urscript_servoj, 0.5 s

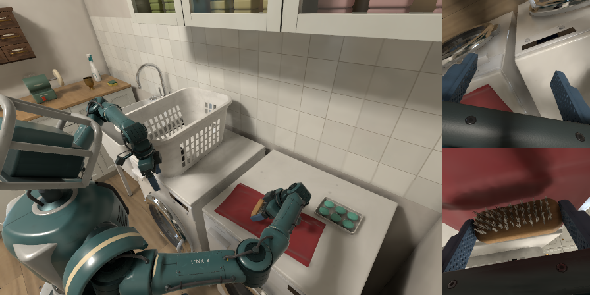R joints 80 43 -87 53 127 -86 -95, 556 -256 883, -14 64 -76, -98 -20 1, 94. L joints 117 28 -89 123 -67 86 -121, 311 47 1045, 8 -6 -100, 58 81 0, 86. Torso joints 343. Camera 70 -585 1614, 55 59 -58, 69 -72 -7
servoj([1.4002, 0.7430, -1.5102, 0.9280, 2.2152, -1.4985, -1.6566]) # right
rq_move(36) # right
servoj([2.0505, 0.4965, -1.5491, 2.1439, -1.1656, 1.5024, -2.1094]) # left
rq_move(56) # left
set_torso([0.343])

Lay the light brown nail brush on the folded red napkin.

servoj([1.3870, 0.7380, -1.5080, 0.9193, 2.2118, -1.4921, -1.6672]) # right
rq_move(49) # right
